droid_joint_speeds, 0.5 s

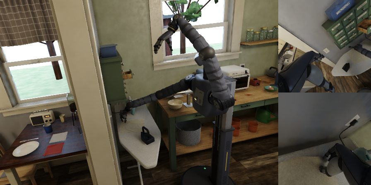R joints 58 31 -54 47 24 -68 71, 704 -424 895, 1 0 -100, 60 -80 0, 13, tips 15 27 125, 15 66 126, 7 44 74, -10 40 66, -21 39 59. L joints 163 -6 -100 39 124 -109 48, 368 -48 1606, 0 0 -100, -100 0 0, 96, tips 15 12 123, 21 -106 124, 4 -106 125, -13 -107 122, -28 -104 102. Torso joints 775. Camera 763 1162 1794, -14 -92 -36, -98 19 -10

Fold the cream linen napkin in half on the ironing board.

[0.00, 0.00, 0.00, 0.01, 0.00, 0.00, 0.00, 0.95, 0.000, -0.005, 0.000, 0.003, -0.014, 0.001, 0.000, 0.000, 0.000, 0.000, 0.000, 0.000, 0.000, 0.000, 0.000, 0.00, 0.00, 0.00, 0.01, 0.00, 0.00, 0.00, 0.00, 0.000, 0.000, 0.000, 0.000, 0.000, 0.000, 0.000, 0.000, 0.000, 0.000, 0.000, 0.000, 0.000, 0.000, 0.000, 0.000]
